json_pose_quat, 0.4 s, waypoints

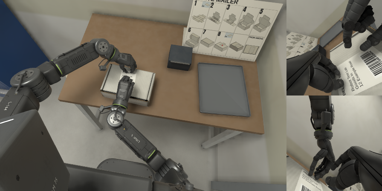R 513 19 932, 81 -7 -59, 58 -5 81, 8, tips 12 24 105, 13 54 105, 6 37 63, -9 34 55, -18 33 50. L 592 25 894, 1 -9 -100, -17 98 -10, 11, tips 16 -26 105, 18 -50 106, 3 -51 105, -10 -51 102, -23 -52 92. Base. Camera 126 -112 1652, 41 6 -91, 16 -99 1
{"right": {"position": [0.513, 0.019, 0.932], "rotation": [0.335, 0.656, 0.602, 0.308], "gripper": 0.008, "thumb": [0.012, 0.024, 0.105], "index": [0.013, 0.054, 0.105], "middle": [0.006, 0.037, 0.063], "ring": [-0.009, 0.034, 0.055], "little": [-0.018, 0.033, 0.050]}, "left": {"position": [0.592, 0.025, 0.894], "rotation": [0.003, -0.085, 0.995, -0.048], "gripper": 0.011, "thumb": [0.016, -0.026, 0.105], "index": [0.018, -0.050, 0.106], "middle": [0.003, -0.051, 0.105], "ring": [-0.010, -0.051, 0.102], "little": [-0.023, -0.052, 0.092]}, "base": [0.000, 0.000, 0.000]}

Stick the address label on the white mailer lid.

{"right": {"position": [0.563, 0.017, 0.913], "rotation": [0.324, 0.661, 0.607, 0.298], "thumb": [0.013, 0.025, 0.105], "index": [0.012, 0.054, 0.105]}, "left": {"position": [0.593, 0.027, 0.889], "rotation": [0.004, -0.085, 0.995, -0.048], "gripper": 0.018, "thumb": [0.007, -0.019, 0.106], "little": [-0.023, -0.053, 0.092]}}
